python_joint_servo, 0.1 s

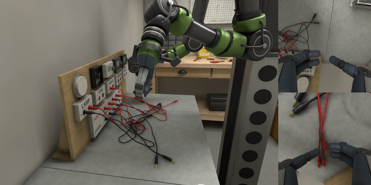R joints -11 2 75 -27 -107 -38, 410 -216 837, 4 -5 -100, 66 75 -1, 20, tips 0 -19 129, 12 18 131, -12 19 131. L joints 28 -24 137 -29 -83 -117, 316 389 1075, 22 0 -97, 0 100 0, 20, tips 0 19 129, 12 -18 130, -12 -18 130. Torso joints 809. Base. Camera 225 874 1252, 18 -93 -33, -98 -18 -2
right.servo_j([-0.188, 0.031, 1.300, -0.479, -1.861, -0.656])
right.gripper.move(0.020)
right.move_thumb(0.000, -0.019, 0.129)
right.move_index(0.012, 0.018, 0.131)
right.move_middle(-0.012, 0.019, 0.131)
left.servo_j([0.485, -0.426, 2.399, -0.515, -1.450, -2.046])
left.gripper.move(0.020)
left.move_thumb(0.000, 0.019, 0.129)
left.move_index(0.012, -0.018, 0.130)
left.move_middle(-0.012, -0.018, 0.130)
torso.move(0.809)
base.move(0.000, 0.000, 0.000)

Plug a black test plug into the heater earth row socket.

right.servo_j([-0.192, 0.071, 1.175, -0.491, -1.790, -0.650])
left.move_index(0.012, -0.019, 0.130)
left.move_middle(-0.012, -0.019, 0.130)
